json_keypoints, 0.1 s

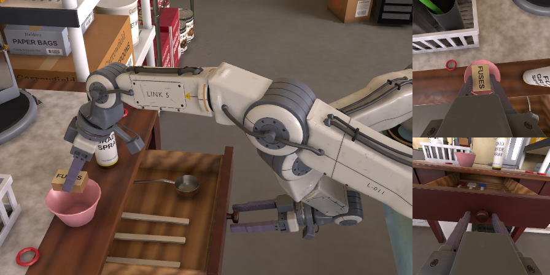R 640 -98 671, 97 -1 -26, -1 -100 0, 50. L 962 2 856, 44 0 -90, -1 -100 0, 39. Camera 609 671 1502, 10 -78 -61, -99 -12 -1
{"right": {"points": [524.3, -97.6, 702.2, 640.3, -63.1, 671.0, 639.9, -133.5, 671.0]}, "left": {"points": [908.9, 2.2, 963.3, 961.7, -27.7, 855.7, 962.2, 31.0, 855.6]}}

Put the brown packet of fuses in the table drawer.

{"right": {"points": [523.8, -97.5, 700.3, 639.8, -62.7, 669.2, 639.6, -133.1, 669.3]}, "left": {"points": [908.0, 1.4, 963.1, 960.9, -23.6, 855.5, 961.3, 25.3, 855.5]}}
